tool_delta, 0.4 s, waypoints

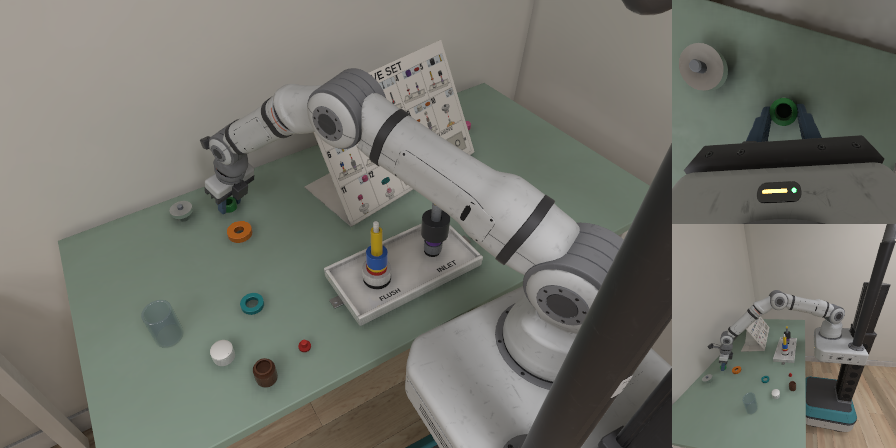R -317 811 907, -25 94 23, 66 0 75, 37. Base. Camera 1627, -5 70 71, 100 7 0

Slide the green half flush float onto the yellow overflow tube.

R503500484500500500463 B500500500
